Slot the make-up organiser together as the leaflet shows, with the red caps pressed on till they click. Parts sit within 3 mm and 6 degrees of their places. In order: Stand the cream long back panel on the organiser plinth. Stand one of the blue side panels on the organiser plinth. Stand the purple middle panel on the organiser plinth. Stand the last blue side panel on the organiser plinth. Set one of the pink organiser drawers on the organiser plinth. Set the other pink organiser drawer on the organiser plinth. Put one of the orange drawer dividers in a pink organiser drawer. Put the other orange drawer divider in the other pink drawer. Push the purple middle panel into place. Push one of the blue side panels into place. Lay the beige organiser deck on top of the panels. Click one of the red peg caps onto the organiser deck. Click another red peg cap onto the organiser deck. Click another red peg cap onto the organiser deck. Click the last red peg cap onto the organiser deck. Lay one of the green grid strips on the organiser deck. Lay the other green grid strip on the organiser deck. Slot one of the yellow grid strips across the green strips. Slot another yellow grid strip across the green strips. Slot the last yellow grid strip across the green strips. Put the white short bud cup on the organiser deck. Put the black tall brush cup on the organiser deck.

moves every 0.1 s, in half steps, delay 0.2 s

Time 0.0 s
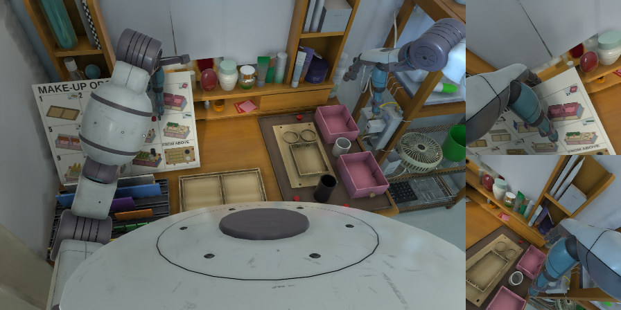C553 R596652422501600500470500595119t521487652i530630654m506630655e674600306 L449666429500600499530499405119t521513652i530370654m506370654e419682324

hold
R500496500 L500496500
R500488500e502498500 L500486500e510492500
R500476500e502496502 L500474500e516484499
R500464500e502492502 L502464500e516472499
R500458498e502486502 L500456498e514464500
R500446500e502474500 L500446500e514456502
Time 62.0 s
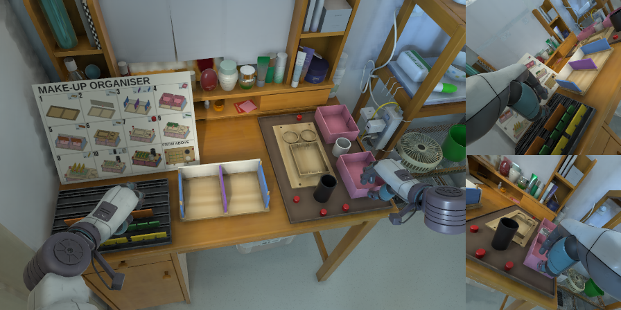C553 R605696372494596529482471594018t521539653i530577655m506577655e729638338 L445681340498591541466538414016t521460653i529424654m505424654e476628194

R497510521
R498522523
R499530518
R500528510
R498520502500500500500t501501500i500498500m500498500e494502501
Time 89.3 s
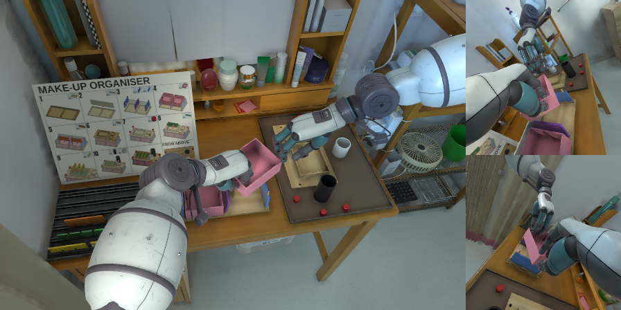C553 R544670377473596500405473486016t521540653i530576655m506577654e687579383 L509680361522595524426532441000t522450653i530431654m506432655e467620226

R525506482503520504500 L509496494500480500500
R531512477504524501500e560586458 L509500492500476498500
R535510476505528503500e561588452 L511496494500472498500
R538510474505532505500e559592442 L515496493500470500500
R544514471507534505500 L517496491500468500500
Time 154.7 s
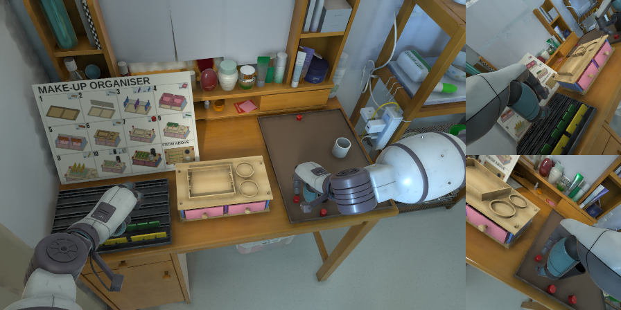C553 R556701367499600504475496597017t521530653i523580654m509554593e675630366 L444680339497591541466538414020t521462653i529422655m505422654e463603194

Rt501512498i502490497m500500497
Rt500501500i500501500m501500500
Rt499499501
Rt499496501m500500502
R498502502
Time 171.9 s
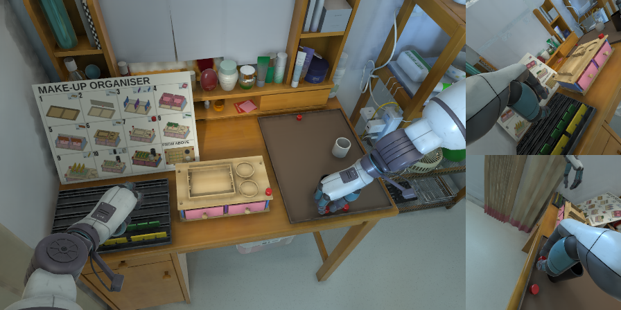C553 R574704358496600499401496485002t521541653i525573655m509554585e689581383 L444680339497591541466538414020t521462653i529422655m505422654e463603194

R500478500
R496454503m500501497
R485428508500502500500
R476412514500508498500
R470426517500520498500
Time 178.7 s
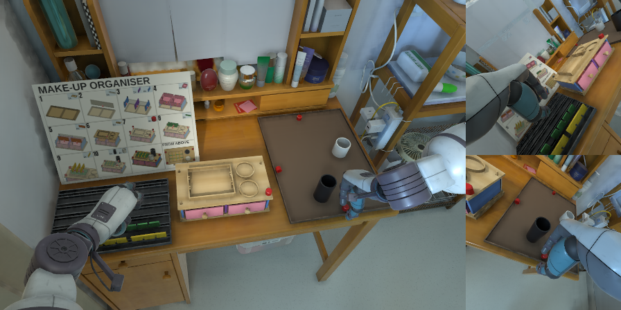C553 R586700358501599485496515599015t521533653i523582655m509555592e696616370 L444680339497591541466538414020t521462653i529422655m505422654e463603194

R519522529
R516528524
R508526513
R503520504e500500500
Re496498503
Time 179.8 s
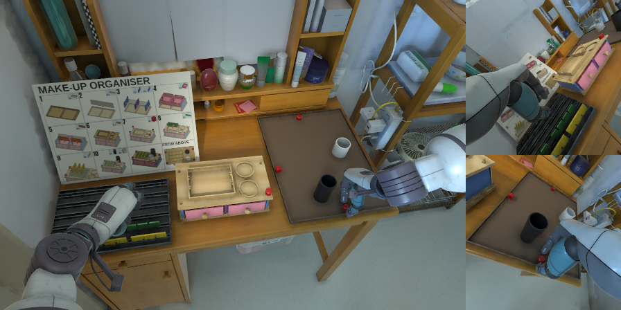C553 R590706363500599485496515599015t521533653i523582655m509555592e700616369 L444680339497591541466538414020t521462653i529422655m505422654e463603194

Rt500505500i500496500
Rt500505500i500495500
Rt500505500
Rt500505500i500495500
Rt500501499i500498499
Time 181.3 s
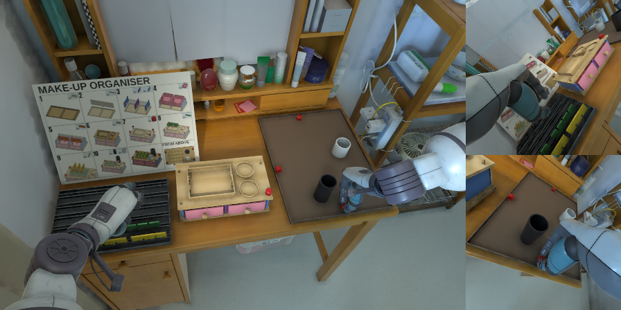C553 R589706365501599485496515599001t521543653i524575654m509554584e699616370 L444680339497591541466538414020t521462653i529422655m505422654e463603194

R488500516t500503499
R491500509t500501500i500499500m500500501
Rt500499500i500501500m500499501
hold
Rt500499500i500501500
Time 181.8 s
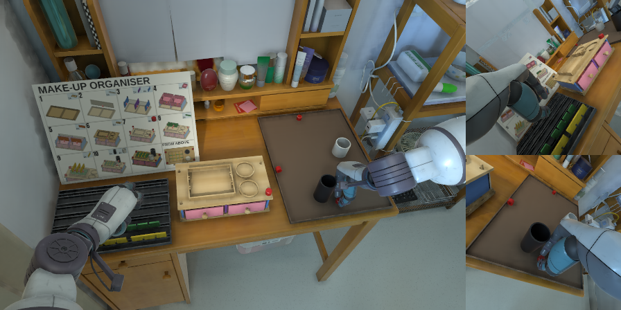C553 R586706369501599484496516599002t521543653i524575654m509555582e697616370 L444680339497591541466538414020t521462653i529422655m505422654e463603194

Ri500501500
Rt500497500i499503500
Rt500493500i499505500m500500503
Ri499505500m500500506
Rm500500506
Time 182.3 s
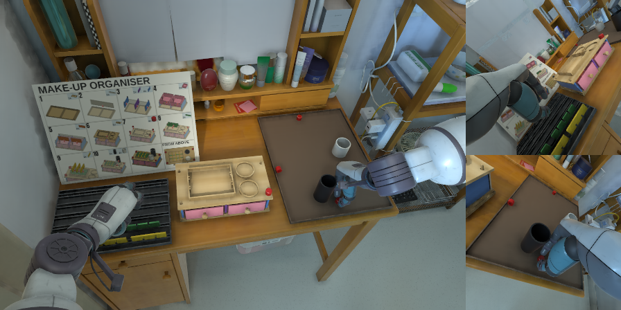C553 R586706369501599484496516599004t521541653i524577654m509554583e697616370 L444680339497591541466538414020t521462653i529422655m505422654e463603194

Rm499500506
Rm499500503
Rm500500503
R500490500500502500500
R500478498502506500500
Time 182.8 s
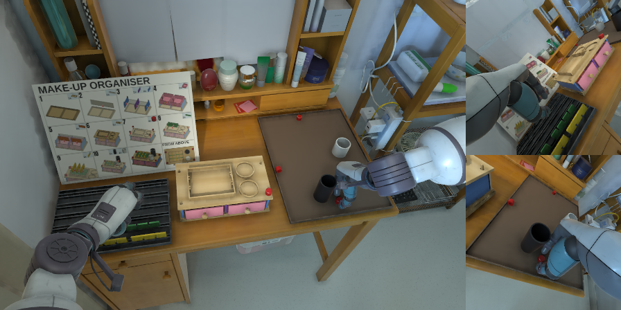C553 R586706369501599485496515599013t521535653i523582655m508554591e697616370 L444680339497591541466538414020t521462653i529422655m505422654e463603194

R499478496506516499500m500501501e485498505
R499486494510526496500
R499492494512530496500t501499500
R497496494512532496500
R497496494512534496500
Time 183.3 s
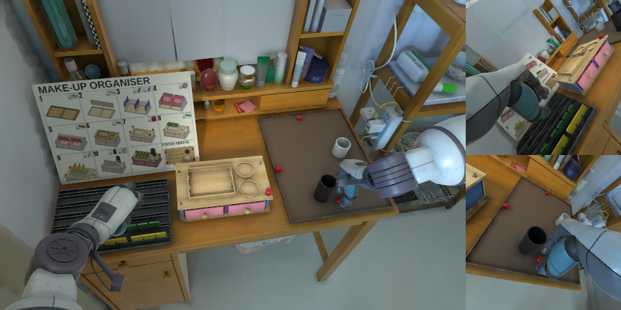C553 R586702369500599488507512599013t521535653i523582655m509554592e694616371 L444680339497591541466538414020t521462653i529422655m505422654e463603194

R499498492514534496500
R499498494512532496500e458524493
R497500494510528496500
R497500496508520497500
R499502496506512497500
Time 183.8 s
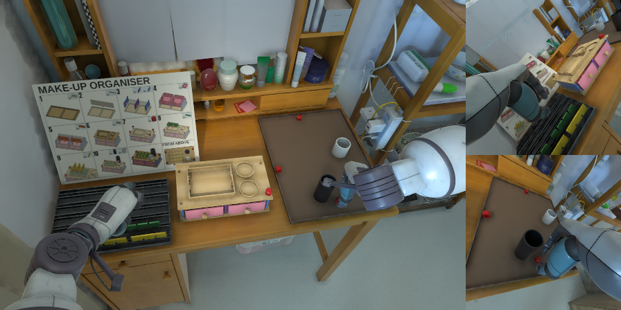C553 R586701367500600500539500592014t522534653i523582655m509555593e684625368 L444680339497591541466538414020t521462653i529422655m505422654e463603194

R500500500504506497500
R500500500
hold
hold
hold
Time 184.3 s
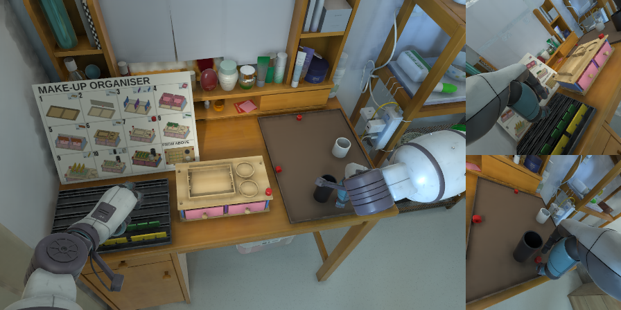C553 R585701367501600503546497589014t522534653i523582655m509555593e681626367 L444680339497591541466538414020t521462653i529422655m505422654e463603194

Re490478514
Re480458528
Re475446532
Re474448528
Re472446529
R500498500e470444527
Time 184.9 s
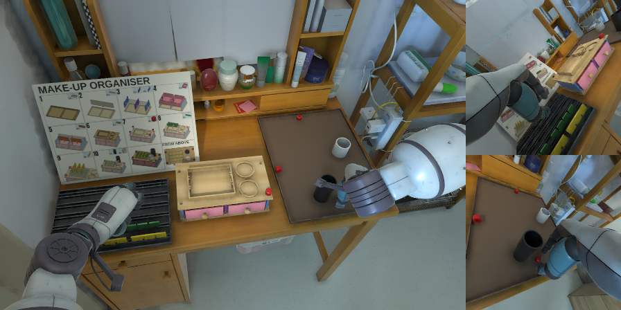C553 R585701367501600504546496589014t522534653i523582655m509555593e677617373 L444680339497591541466538414020t521462653i529422655m505422654e463603194

Re468444525
R498496500498502500500e465442522
Re467448520
hold
hold
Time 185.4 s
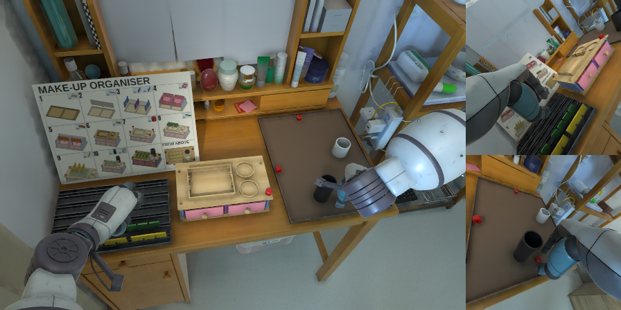C553 R585701367501600504546496589014t522534653i523582655m509555593e670605378 L444680339497591541466538414020t521462653i529422655m505422654e463603194

hold
hold
hold
R503510506e498498500
R506520513
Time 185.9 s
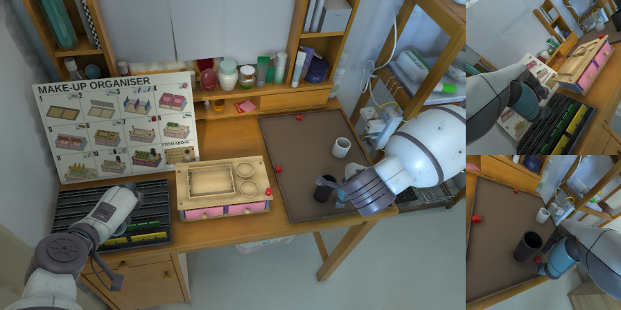C553 R585701367501600503546497589014t522534653i523582655m509555593e668601380 L444680339497591541466538414020t521462653i529422655m505422654e463603194

R506528511
R503530506
R500524502
R500514500
R500508500
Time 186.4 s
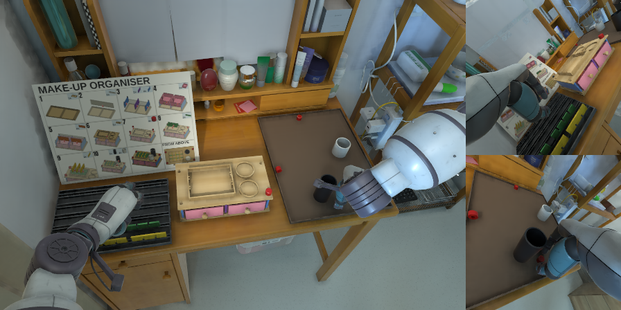C553 R586707369501600503546497589014t522534653i523582655m509555593e668603379 L444680339497591541466538414020t521462653i529422655m505422654e463603194

Rt500500501
R502506500i500498500
Rt501504500i501495499m500500496
Rt500499500i500501500m499500500
Ri500502500m500500501
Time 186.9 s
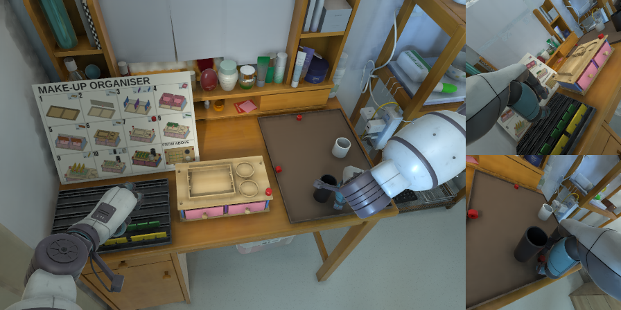C553 R586707369501600503546497589012t522535653i523580654m509555592e668604379 L444681339497591541466538414020t521462653i529422655m505422654e463603194

R502506502502500498500t500500501i500501501
R500502500t500503501i500497501
R500500500
Rt499506500i500494500
Rt500507500i501494500
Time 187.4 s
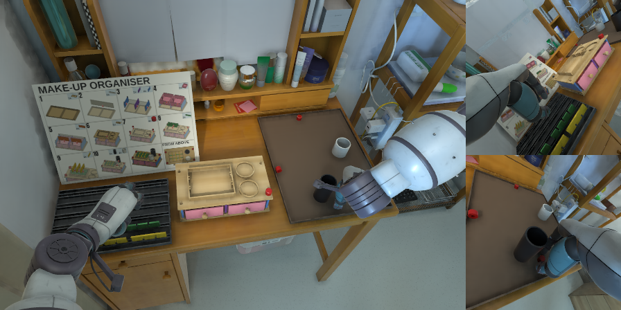C553 R586707369501600503546497589011t522535654i523580655m509555593e668604379 L444681339497591541466538414020t521462653i529422655m505422654e463603194

Rt500508499i501494500
Rt500508499i501494500
Rt500504499i500497499
R502500500t501507498i501494498m500499498
R502494500t501511497i502490497m500499496e498490502
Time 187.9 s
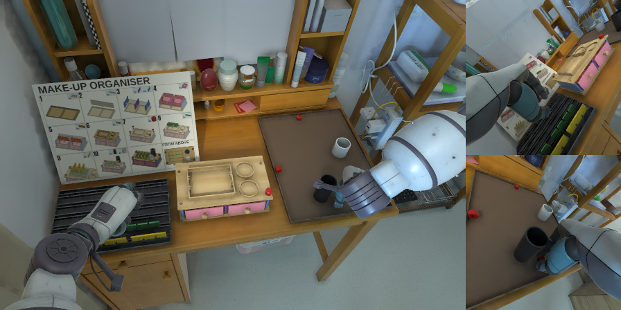C553 R586707369501600503546497589004t521540654i524574656m509555593e668604379 L444680339497591541466538414020t521462653i529422655m505422654e463603194

R500484500t501512497i502489497
R498480500t501511497m500500496
R500484500m500500496
R500490500m500500496
hold
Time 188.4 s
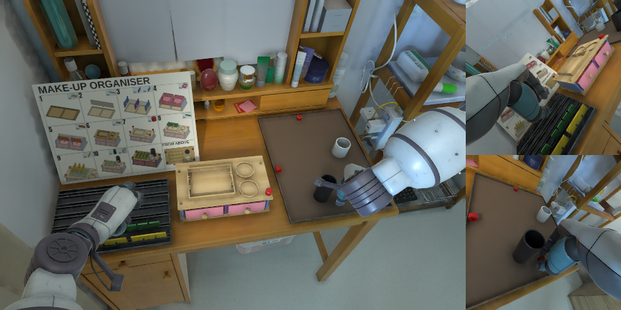C553 R586704369502600503546496589003t521541654i524574656m509554587e668602380 L444681339497591541466538414020t521462653i529422655m505422654e463603194

Rm500500496
hold
R500496500500498500500
R500480500500494500500t502510497m500501497
R498458500500492500500e508468511
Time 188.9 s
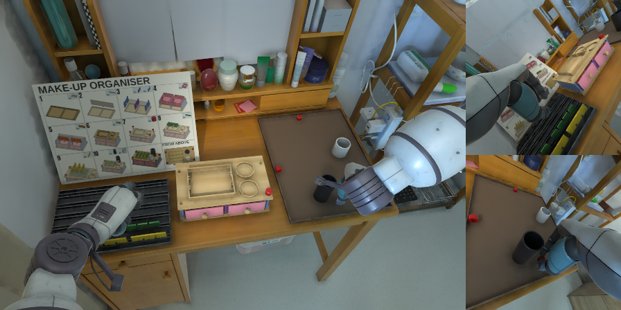C553 R586703369502600503546496589003t521541654i524574656m509554582e669601380 L444680339497591541466538414020t521462653i529422655m505422654e463603194

R496430501500486500500e513448516
R494408503500480500500m500501498e519434517
R490398504500478500500e521426517
R483398507498476500500e516426514
R465406512498476500500e502432512
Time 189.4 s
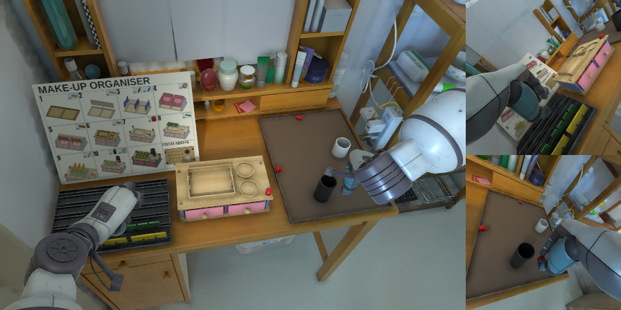C553 R585686370501600504535496594003t521541653i524574656m509556579e671591383 L444680339497591541466538414020t521462653i529422655m505422654e463603194

R447418521500478500500e485440508
R425448526500478500500e464458506
R410476533500476500500e450476502
R402504534500476500500e441494499
R403518536500478500500e441504495
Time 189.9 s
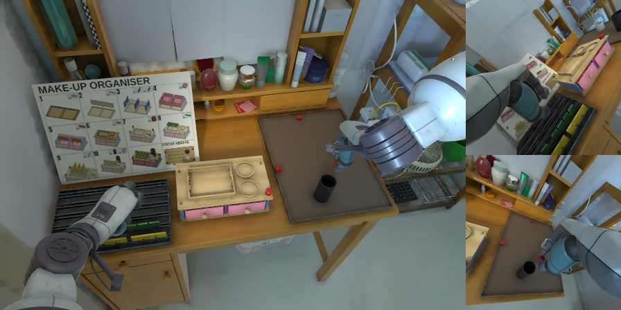C553 R572666374500600504514496599004t521541653i524574656m509556578e670574385 L444680339497591541466538414020t521462653i529422655m505422654e463603194

R404530536500478502500e442512493
R406536533501476504500e444516493
R408540533501476504500e444520491
R410542533500478502500e445524489
R418544530500480502500e449526486
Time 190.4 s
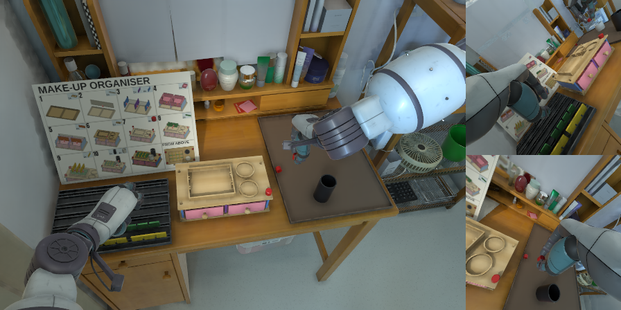C553 R544674384501600503490497599004t521541653i524574656m509556578e650576384 L444681339497591541466537414020t521462653i529422655m505422654e463603194

R431544523501480504500e457526487
R452536518503484504500
R473528510503490504500
R488518504
hold
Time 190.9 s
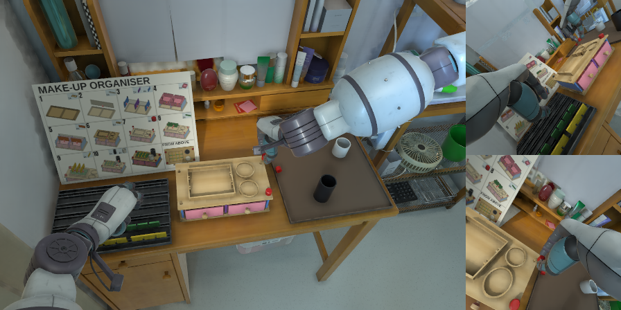C553 R528682389500600503476497597004t521541653i524574656m509556578e640581381 L444681339497591541466538414020t521462653i529422655m505422654e463603194

hold
hold
hold
hold
hold
R500504498502500502500
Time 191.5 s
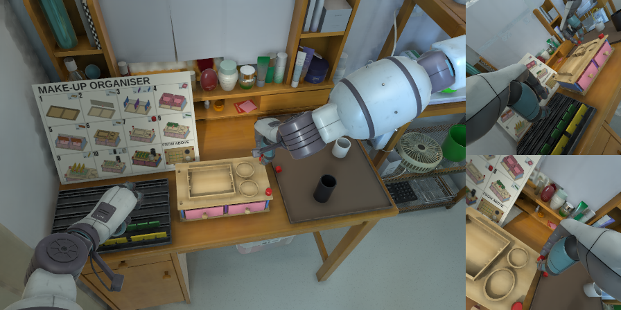C553 R528684390499600504475496597004t521541653i524574656m509556578e639583380 L444680339497591541466538414020t521462653i529422655m505422654e463603194

R500506498504500501500
R499508496504500501500
R497508496505500503500
R498506498504500501500t503510497i501489496
hold
R500502500
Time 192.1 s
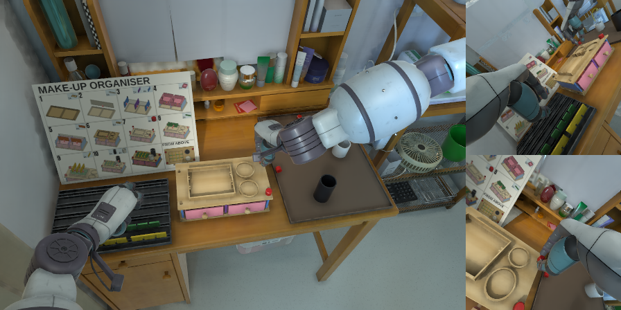C553 R527686389497600507475492597004t521541653i524574656m509556578e639584380 L444680339497591541466538414020t521462653i529422655m505422654e463603194

R500506498
R500508500
R500506500
R500508500
R500508500
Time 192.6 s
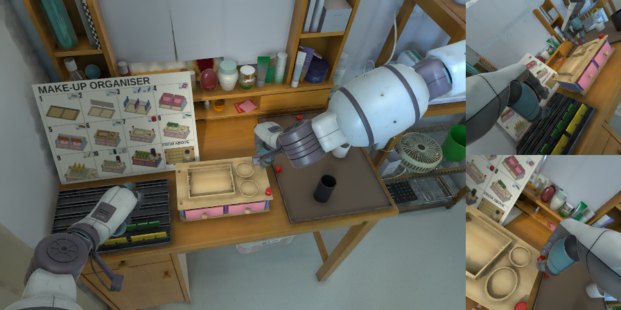C553 R527687389497600508475492596004t522540653i524573655m509556578e638585380 L444680339497591541466538414020t521462653i529422655m505422654e463603194

hold
hold
R500500500
hold
hold
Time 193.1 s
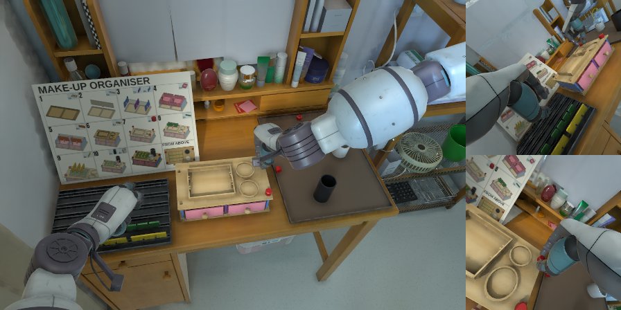C553 R527688389497600508475492596004t523540653i524573655m509556578e638586379 L444680339497591541466538414020t521462653i529422655m505422654e463603194

hold
R500502500t501512497i502488496
R500506500t501513497
R500508500e496500499
R500510500e496500499
Ri502487496
hold
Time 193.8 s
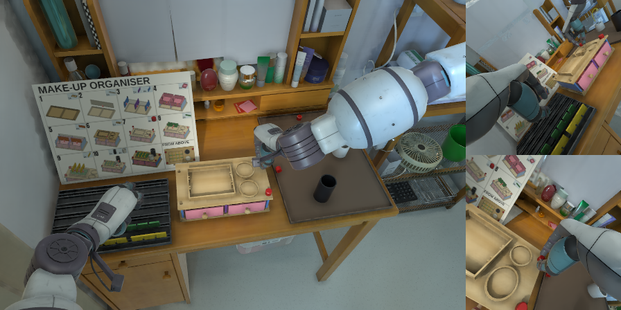C553 R527688389497600508475492596004t522541653i524573655m509556578e638586379 L444680339497591541466538414020t521462653i529422655m505422654e463603194

R502508502
R502504502
R500500500
R500496500
hold
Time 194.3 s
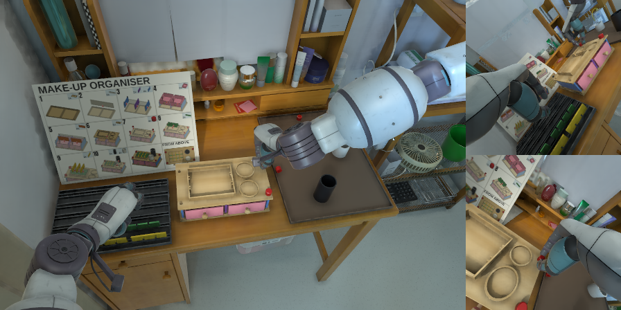C553 R527688389497600507475492596003t522541653i524573655m509556578e638586379 L444681339497591541466538414020t521462653i529422655m505422654e463603194

hold
hold
R500500500
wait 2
R500496500
R500492500
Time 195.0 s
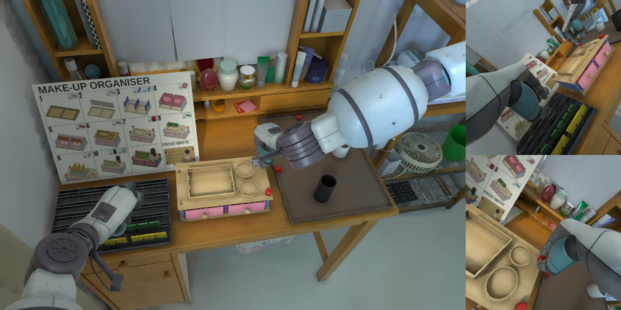C553 R527688389497600508475492596004t522540654i524573655m509556578e638585380 L444680339497591541466538414020t521462653i529422655m505422654e463603194

hold
hold
hold
R500500500
hold
hold
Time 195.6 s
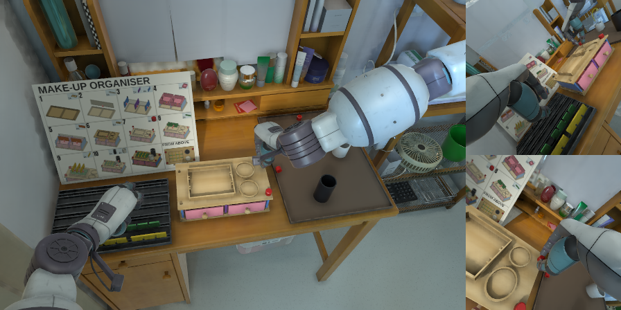C553 R527687389497600508475492596004t522540654i524573655m509556578e638585380 L444680339497591541466538414020t521462653i529422655m505422654e463603194

hold
R498488498
R491474493
R466470479e471482495
R439478461e443490483
R419482450e423500474
R412486445e418506469
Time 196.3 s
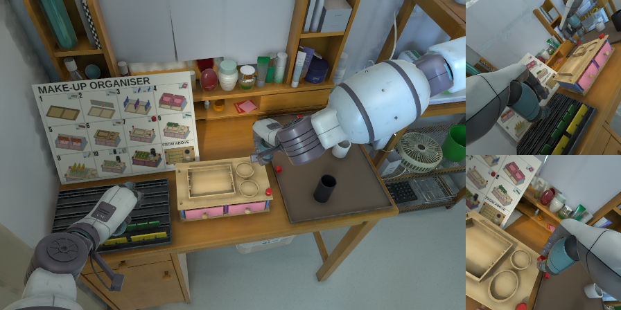C553 R523682386497600508475492596004t522540654i524573655m509556578e632583378 L444680339497591541466538414020t521462653i529422655m505422654e463603194

R410490444e415510463
R410492444e418518457
R410492444e431548450
R412498443e442582444
R412506443e445598436
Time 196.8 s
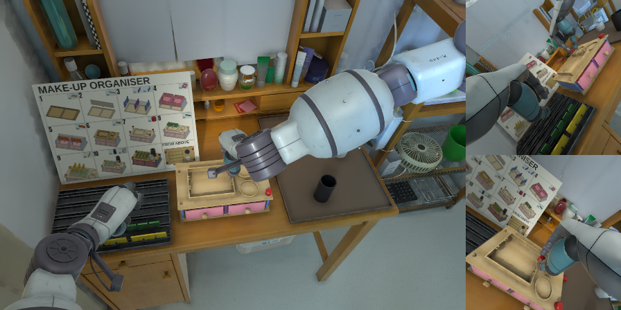C553 R502679373498600508475492596004t522540654i524573655m509556578e615585370 L444680339497591541466538414020t521462653i529422655m505422654e463603194

R412510445e443594424
R419514450e446582420
R432520458e453570423
R457528471e470558440
R477526485e484538464
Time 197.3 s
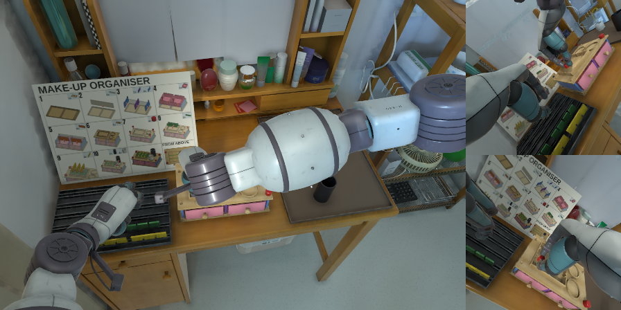C553 R477680358498600506475493597004t522540654i524573655m509556578e596610348 L444680339497591541466538414020t521462653i529422655m505422654e463603194

R491516497
hold
hold
hold
hold
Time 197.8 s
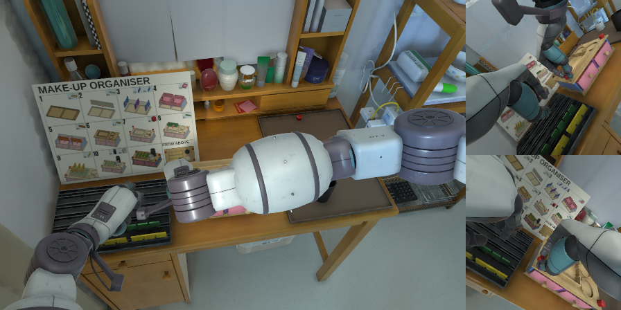C553 R472684355498600507475492597004t522540654i524573655m509556578e594615343 L444680339497591541466538414020t521462653i529422655m505422654e463603194

R500506500
R500510502498500500500t500512497
hold
R498502502498500500500
R498502500
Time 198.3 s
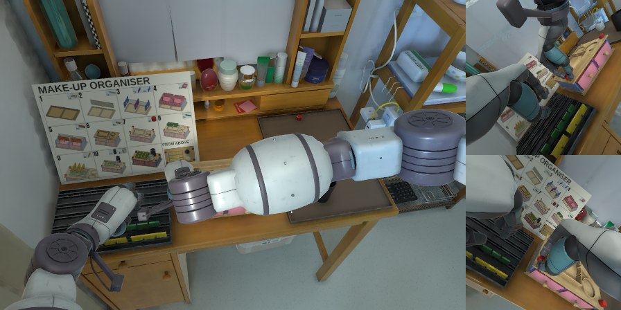C553 R472686355497600507475493597004t521540654i524573655m509556578e594615343 L444681339497591541466538414020t521462653i529422655m505422654e463603194

R500504498
R500506500
R500508500t503513497
R500508500
R500508500
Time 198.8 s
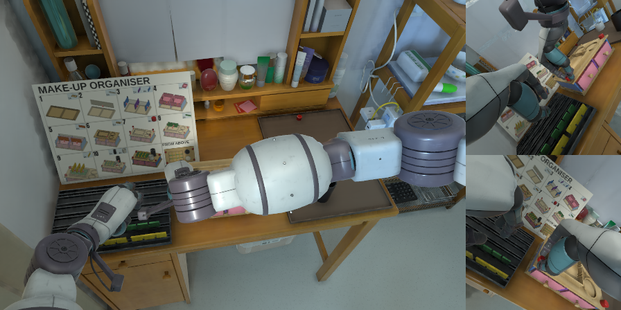C553 R472687355497600506475493597004t520540654i524573655m509556578e594616343 L444680339497591541466538414020t521462653i529422655m505422654e463603194

hold
hold
hold
R502504500
R500508500
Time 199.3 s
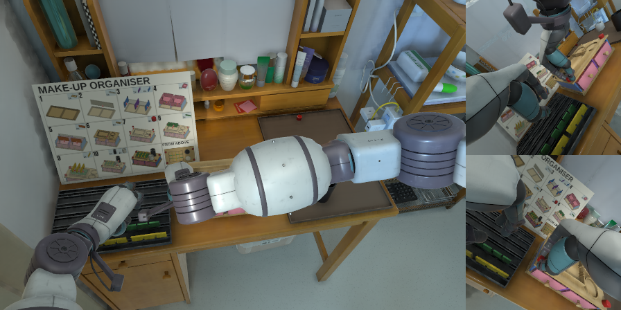C553 R472688355497600506475493597004t521540654i524573655m509556578e594616342 L444680339497591541466538414020t521462653i529422655m505422654e463603194

R500510500
R500510500
hold
hold
R500504502
R500500502
